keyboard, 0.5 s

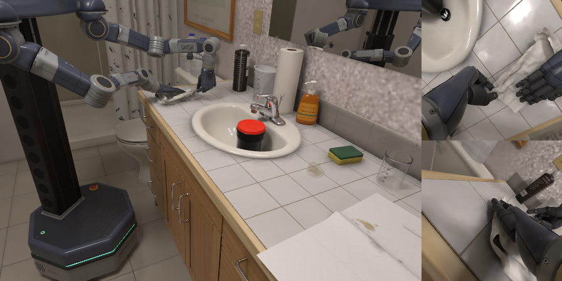R -197 560 1375, 22 97 13, 66 -25 71, 31, tips 56 104 74, 27 145 95, 5 153 102, -18 145 98, -40 123 85. L -45 478 1384, -36 68 64, -27 -73 63, 0, tips 15 -40 125, 18 -53 126, 6 -45 62, -10 -42 56, -22 -42 51. Camera 1324, 2 49 87, 100 -3 0

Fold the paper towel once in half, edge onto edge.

R> x2 L> d1 f13 s2 k8 l4
